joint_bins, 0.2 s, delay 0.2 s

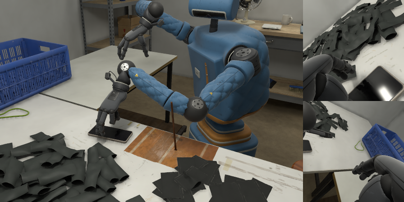R joints 134 17 -86 105 -99 94 -93, 542 -5 233, 0 0 -100, 100 0 0, 96, tips 17 -13 122, 29 106 123, 6 107 125, -18 107 121. L joints 81 26 -50 86 22 -110 77, 706 250 47, 1 1 -100, -70 -72 -2, 96, tips 17 12 122, 29 -105 124, 6 -105 125, -13 -40 66. Torso joints 155. Camera 810 1098 573, -27 -85 -45, -95 30 1

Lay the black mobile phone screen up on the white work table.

128 128 128 128 128 128 128 255 128 128 128 128 128 128 128 128 128 128 128 128 123 128 127 127 125 133 130 243 128 124 130 128 133 130 128 130 128 128 128 128 128
